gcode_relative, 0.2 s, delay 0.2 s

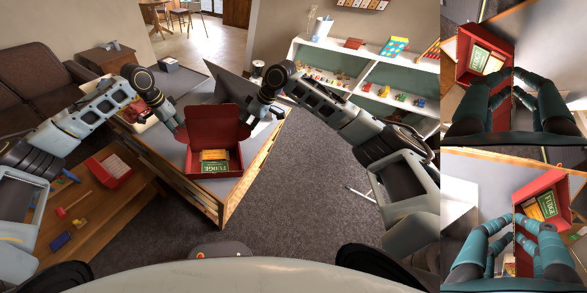R 547 -133 1002, 9 27 -96, -86 51 6, 0, tips 19 -6 130, 19 7 131, -19 7 131, -19 -6 131. L 549 142 1002, 9 -27 -96, 86 50 -6, 0, tips 18 5 131, 19 -8 131, -19 -9 130, -19 4 130. Base. Head -3 53. Camera 129 -4 1419, 60 -3 -80, -5 -100 0

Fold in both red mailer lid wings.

T1 G91 G1 X-4.3 Y2.3 Z0.2 A-0.4 B-0.6 C-6.9 S0.0
T2 G91 G1 X-4.6 Y-2.8 Z0.3 A0.6 B-1.0 C7.0 S0.0
